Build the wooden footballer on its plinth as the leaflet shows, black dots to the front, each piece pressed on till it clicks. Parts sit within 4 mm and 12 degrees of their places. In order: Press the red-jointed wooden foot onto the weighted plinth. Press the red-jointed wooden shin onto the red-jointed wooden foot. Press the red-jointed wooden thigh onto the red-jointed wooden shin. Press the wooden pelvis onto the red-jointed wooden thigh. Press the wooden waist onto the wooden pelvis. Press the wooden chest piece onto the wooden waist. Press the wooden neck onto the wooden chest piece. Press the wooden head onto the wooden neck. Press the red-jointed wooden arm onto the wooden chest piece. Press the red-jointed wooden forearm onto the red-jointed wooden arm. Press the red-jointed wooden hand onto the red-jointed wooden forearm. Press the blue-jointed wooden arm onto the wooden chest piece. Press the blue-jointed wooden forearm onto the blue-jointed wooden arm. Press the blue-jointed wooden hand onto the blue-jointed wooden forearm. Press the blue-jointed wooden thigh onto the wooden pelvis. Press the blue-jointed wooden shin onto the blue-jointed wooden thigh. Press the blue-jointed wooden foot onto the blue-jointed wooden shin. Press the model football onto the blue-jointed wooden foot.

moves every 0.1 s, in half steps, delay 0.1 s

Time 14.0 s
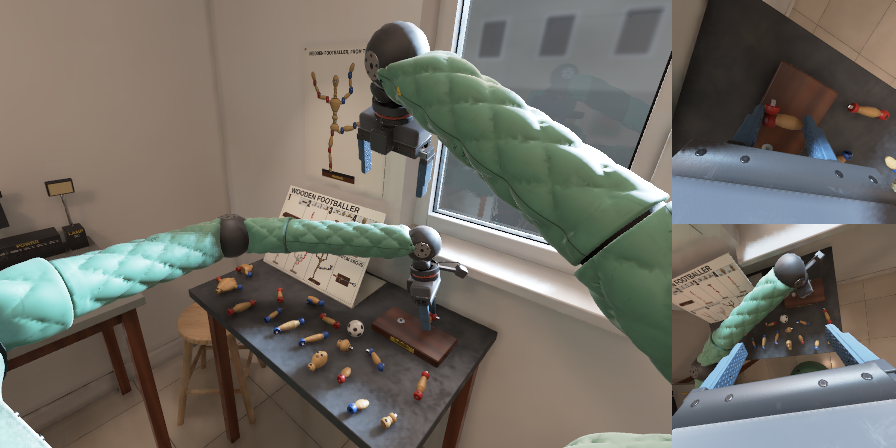C522 R527538401512592537574517434110e572546280 L565641423515598487451496413054e430593453

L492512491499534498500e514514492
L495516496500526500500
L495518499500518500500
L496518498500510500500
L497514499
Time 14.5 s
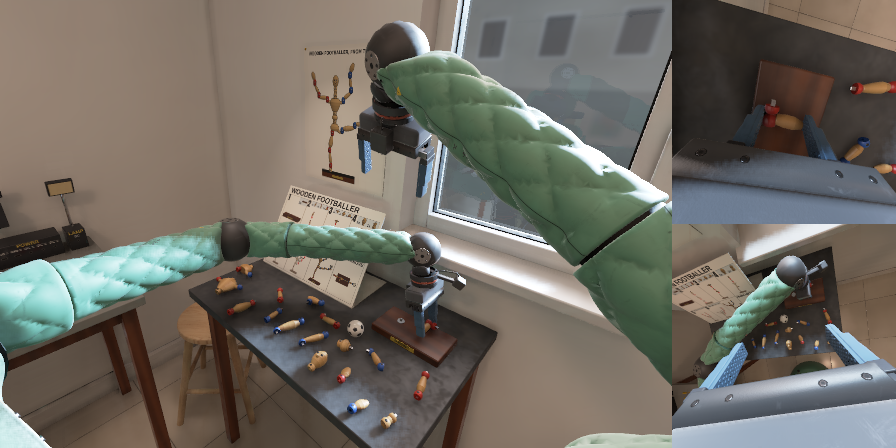C522 R527538401512592537574517435110e572546280 L564646421511598483431495428054e431596453

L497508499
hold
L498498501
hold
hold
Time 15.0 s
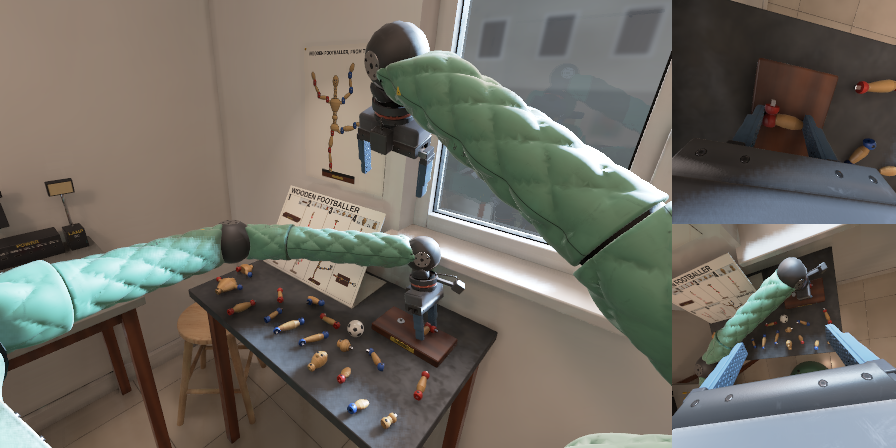C522 R527538401512592537574517435110e572546280 L564648421511598483431495428054e431597452

hold
hold
L497496499500500500516
hold
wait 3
L496494500
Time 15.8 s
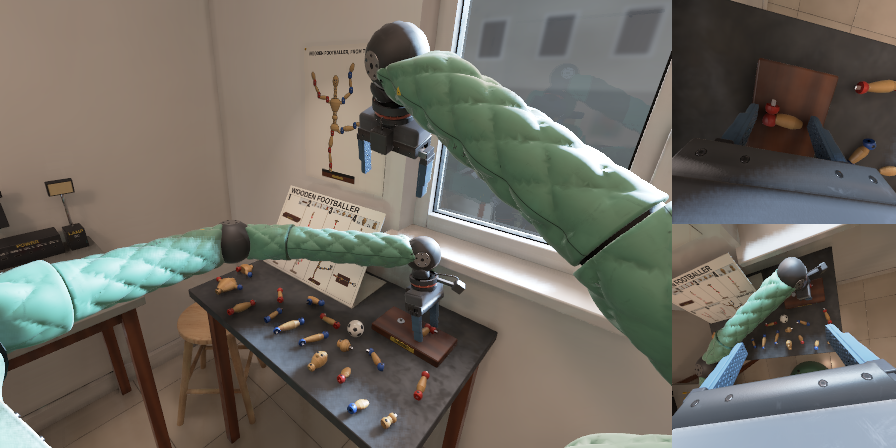C522 R527538401512592537574517434110e572546280 L564648421510598483431495428070e431597452

L496492500501500502500
L497488502506500506500
L497486502511500510503
L497482499515500514500
L498480497519500519500
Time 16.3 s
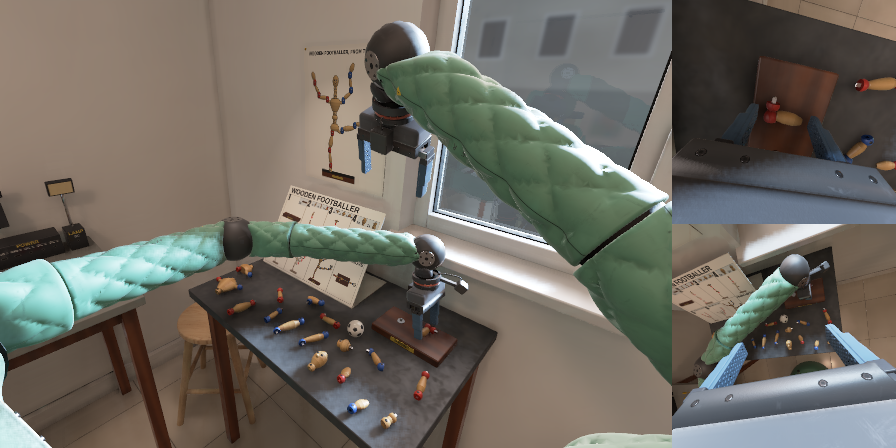C522 R527538401512592537574517434110e572546280 L564646422505599489431495428072e433594451

L500480496524500525500
L504480495527500526500e568460450
Re501508506 L505482492528502527500e573460442
L505482492528502527500e574470437
L505484490528500527500e575478431
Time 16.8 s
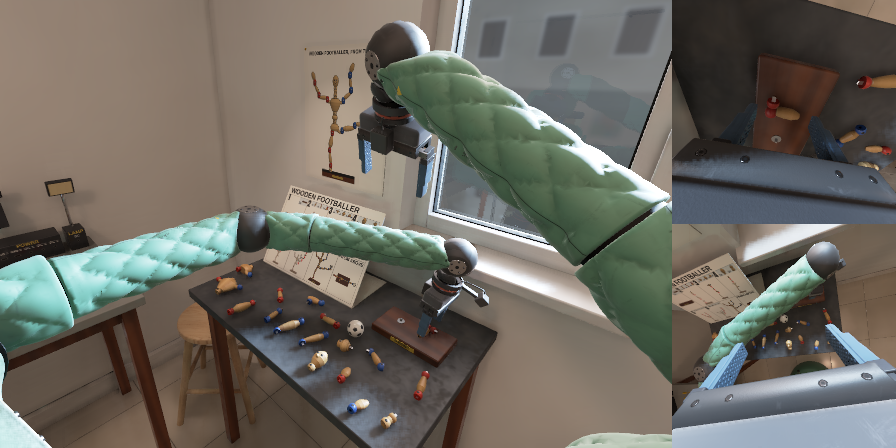C522 R527538401512592537574517434110e572546280 L565643421482598512431497427073e446583442

L507486489528500527500e579478425
L509488488528500527500e576468417
L509488488528500527500e577456407
L509490488528500527500e578468400
L508490490527500526500e569494405
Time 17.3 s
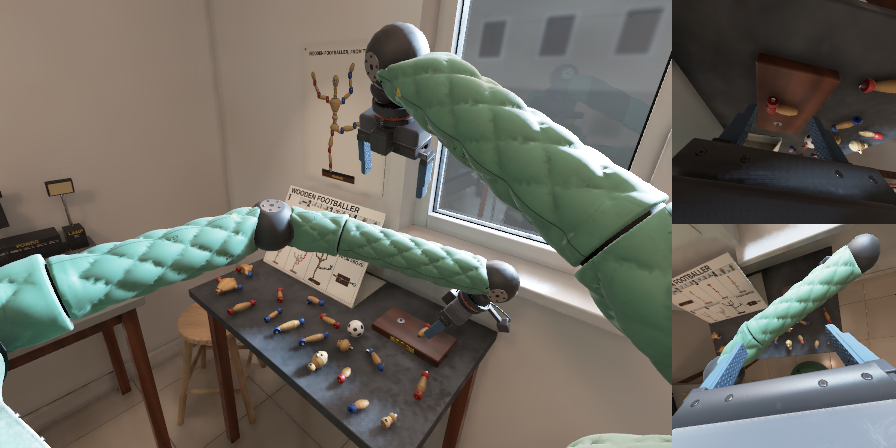C522 R527538401512592536574517434110e572546280 L567641418458583536432498427073e463572423

L503498493524502525500
L499500498521502523500
L494502501516500516500
L490502503511500510500e522522463
L490502506508500505500e515518475
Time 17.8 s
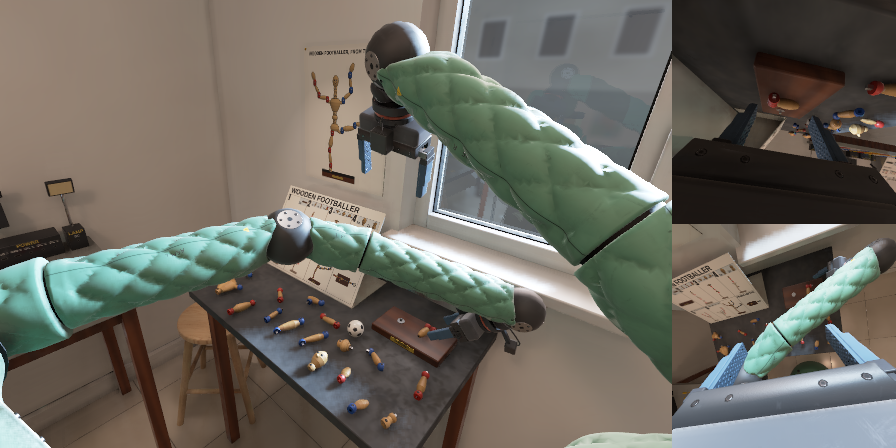C522 R527538401512592536574517435110e571546281 L568641418444565551432499427073e474571407

L491502505e512518481
hold
hold
hold
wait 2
L489506504
